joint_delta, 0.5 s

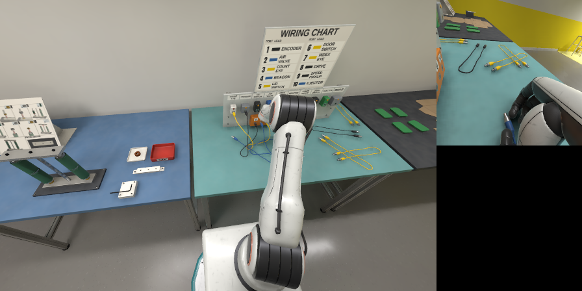R joints 19 47 85 -72 66 135, 653 -381 853, 30 -25 -92, -63 -77 0, 13, tips 25 42 155, 25 91 157, 9 62 105, -14 57 94, -30 55 85. Torso joints 530. Base. Head -8 49. Camera 20 145 1594, 65 -9 -75, -14 -99 0

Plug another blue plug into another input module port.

R491569372533687490501t500500500i500500500m500500500r500500499l499501499 B500500500 E501500
